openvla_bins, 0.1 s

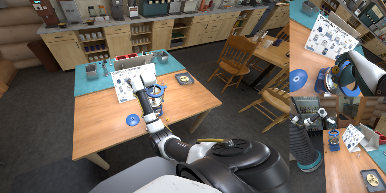R -9 -38 777, 0 67 75, -13 -74 66, 34, tips 15 22 124, 23 72 126, 6 71 126, -10 41 64, -21 39 59. Base. Head -25 48. Camera 839, 0 -67 -74

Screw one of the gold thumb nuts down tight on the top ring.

128 129 128 127 101 98 92 128 128 128 128 128 128 128 128 128 128 128 128 128 128 128 128 128 128 128 128
